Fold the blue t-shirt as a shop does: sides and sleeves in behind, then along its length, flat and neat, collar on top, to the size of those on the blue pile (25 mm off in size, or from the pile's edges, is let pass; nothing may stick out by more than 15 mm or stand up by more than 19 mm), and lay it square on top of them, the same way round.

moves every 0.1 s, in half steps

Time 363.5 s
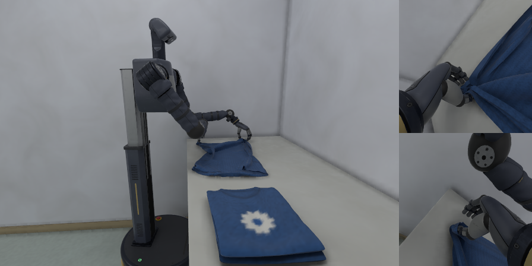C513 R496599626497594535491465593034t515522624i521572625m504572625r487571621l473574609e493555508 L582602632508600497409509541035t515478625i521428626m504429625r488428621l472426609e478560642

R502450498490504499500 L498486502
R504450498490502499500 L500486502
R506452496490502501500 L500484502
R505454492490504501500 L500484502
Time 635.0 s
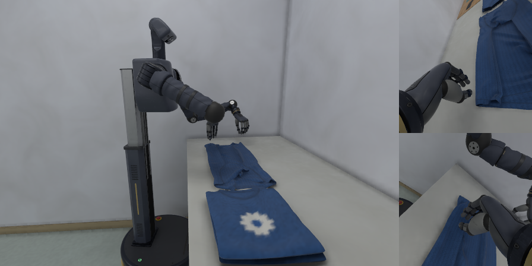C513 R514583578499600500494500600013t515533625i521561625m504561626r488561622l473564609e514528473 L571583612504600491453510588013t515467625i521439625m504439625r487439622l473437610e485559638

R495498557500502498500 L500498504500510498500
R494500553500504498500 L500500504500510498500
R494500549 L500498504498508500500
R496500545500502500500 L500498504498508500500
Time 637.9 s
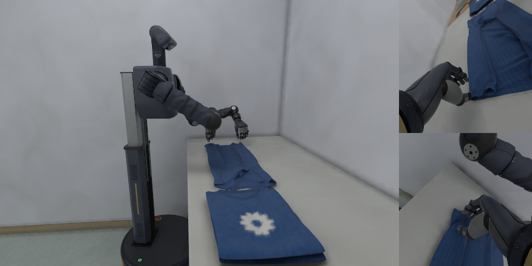C513 R513593603499600497497503600033t515523624i521570625m504571625r488571622l473573609e514543501 L570594616504599489467511594029t515475625i521432625m504431625r487431622l473429610e488565641

R502514530496500498500 L497518508498508500500
R502518528496500498500 L497520508498508500500
R502520524496500498500 L499520506500506500500
R501520518496500498500 L498520502500504500500
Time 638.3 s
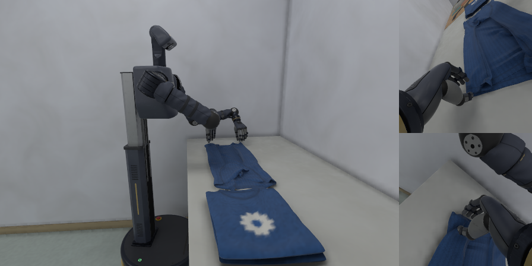C513 R514596609500600494497506600033t515523624i521571625m504571625r488571622l473574609e512543509 L570598618503599488473512595029t515475625i521432625m504431625r487431622l473429610e488565642

R499522512 L500520500
R499524508e485518511 L500522498
R499524506e481524510 L500522498
R500526504e481524508 L500518498
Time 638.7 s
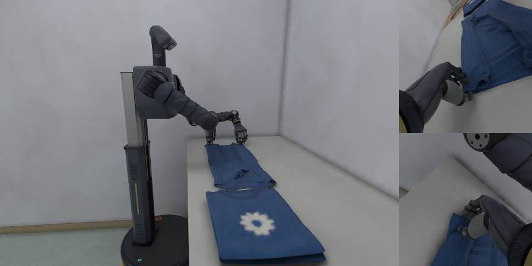C513 R514602611500600493497507600033t515523624i521571625m504571625r488571622l473574609e509546512 L570603618503599488474512596029t515475625i521432625m504431625r487431622l473429610e488565641

R500524502 L500516500
R498520500 L500514500
R500512500 L500508500
hold
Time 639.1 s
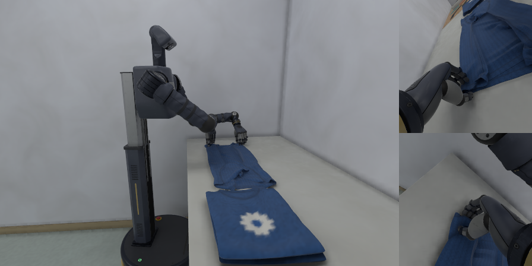C513 R514606612501600493497507600033t515523624i521570625m504571625r488571622l473574609e507548513 L570605618503599488474512596029t515475625i521432625m504431625r487431622l473429610e488565640

Rt500500501
hold
Rt501503500i500497500m500496500r500495500l500497500 Lt500495500i500503500m500504500r500505500l500504500
Rt501506500i500496500m500495500r500494500l500496500 Lt500494500i500504500m500505500r500506500
Rm500495500r500494500l500496500 L500506498t500494500i500504500m500505500r500506500l500505500
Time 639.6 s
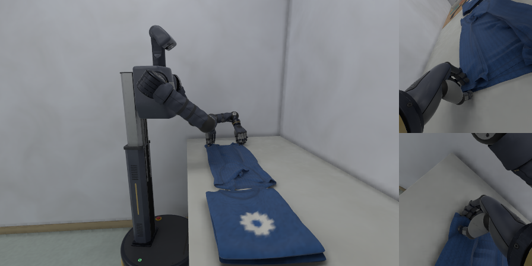C513 R514606612501600493497507600027t515525625i521567625m504567625r488566622l473570610e507548513 L570605618503599488474512596022t515471625i521434625m504435625r487436622l473433610e488565640

Ri500496500m500495500r500494499l500495500 Lt500495500i500504500m500505500r500506499l500505500
Rt500506500m500495500r500494499l500495500 Lt500495500i500504500m500505500r500506499l500506500
Rt500506500i500496501m500495500r500494500l500495500 Lt500495500i500505500m500505500r500506500l500506500
Rt500506500i500496501m500495500r500495500l500494500 Lt500494500i500505500m500506500r500505500l500506500
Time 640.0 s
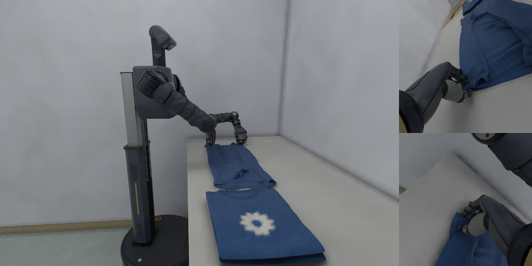C513 R514606612501600493497507600018t515530625i521563626m504561626r488559622l473564610e507548513 L570605618503599488474512596012t515466625i521439625m504440626r487443622l473440610e488565640

Rt500507499i500495500m500494500r500495500l500494500 Lt500494500i500505500m500506500r500505500l500506500
Rt500507499i500492499m500494499r500495500l500494500 Lt500493500i500506500m500506500r500505500l500506500
Rt500507499i500493499m500494499r500495500l500494500 Lt500492499i500506500m500507499r500505500l500506500
Ri500494500m500494500r500495500l500494500 Lt500490499i500507499m500507499r501505500l500506499
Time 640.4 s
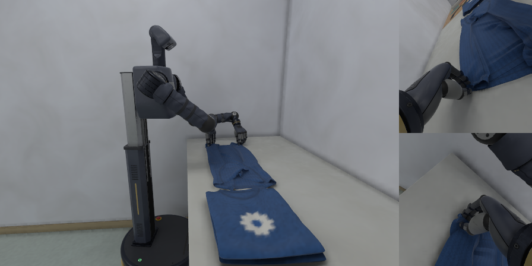C513 R514606612501600493497507600005t515535625i521555625m504554625r488553622l472556610e507548513 L570605618503599488474512596004t514463626i521443627m504447626r487449622l472448610e488565640

Rt500506500i500495500m500495500r500495500l500494500 Lt500495499i500508499m500507499r501505500
Rt500506500i500495500m500494500r500495500l500494499 Lt501493498i500504499m500502499
Rt500503499i500494499m500494499 Lt502478493i499511496m501506497
Rt501506499i500497499m500497499 Lt504464485i498518492m501510495
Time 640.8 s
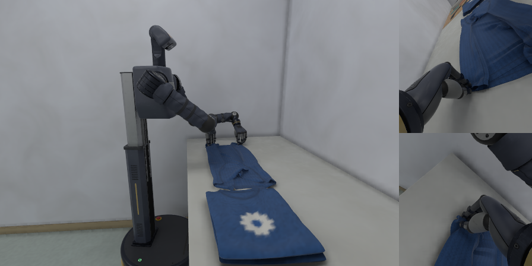C513 R514606612501600493497507600000t514535625i521551626m504550626r487548622l472550609e507548513 L570605617504599488474513596000t514463626i522449626m504448626r488453622l472451609e488565640

Rt502521493i499491496m501494497 Lt506455477i497521489m501513493
Rt504535485i498485493m501491495 Lt506454477m502514493
Rt506544477i498480490m501488493 Li496521489
Ri497480490m501488493
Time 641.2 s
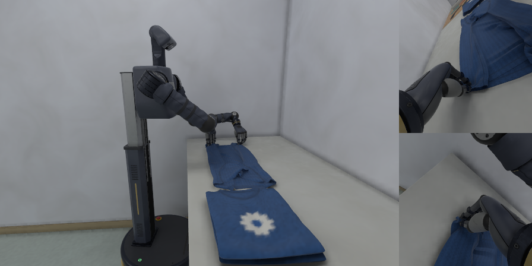C513 R514606612501600493497507600000t515539625i522550625m505550626r487547622l472549609e507548513 L570605617503599488474512596000t515458625i522447626m502451625r488454622l472451609e488565640

hold
hold
hold
hold
R500506500 L500508502
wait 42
R502498500 L500500500
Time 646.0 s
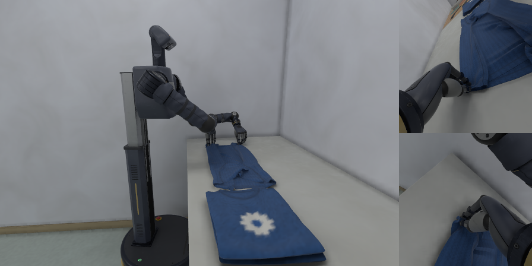C513 R514606612501600493497507600000t515539625i521550626m506551626r487547622l472549609e507548513 L570605618503599488474513596000t515458625i522447626m502451625r488454622l472451609e488565640

R502488498 L500490498502500502500
R500480498 L500482498
R500472496502500502500 L500472496502500500500
R500468496 L500466494504500500500
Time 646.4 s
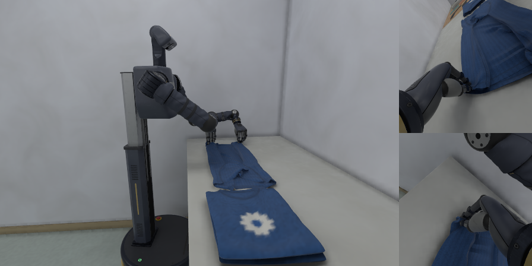C513 R514601611500600494497506600000t515539625i521550626m506551626r487547622l472549609e508547512 L570601617503599490474511596000t515457625i522446626m502451625r488454622l472451609e488565641

R500466496504500500500 L500464494
R500464498 L502464496502500502500
R500464496 L502464496502500502500
R500462496502500500500 L502464496504500502500
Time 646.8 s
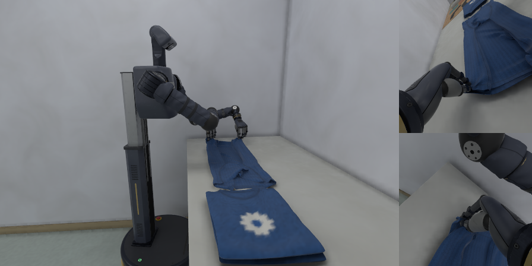C513 R514593611500600495497505600000t515539625i521550626m506551626r487547622l472549609e510545510 L570593616502600492474508596000t515457625i522446626m502451625r488454622l472451609e490564642

R500464496 L500464496
R500468496502500502500 L500466496502500502500
R500472498 L502470496502500500500
R500474498502500500500 L502476496502500500500
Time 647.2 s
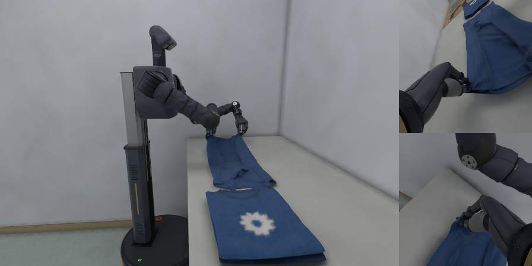C513 R514586610500600497497503600000t515539625i521550626m506551626r487547622l472549609e512543508 L570586615502600494474506596000t515457625i522446626m502451625r488454622l472451609e491562643

R498480498 L500480496
R498490498
R500496500
L500500500
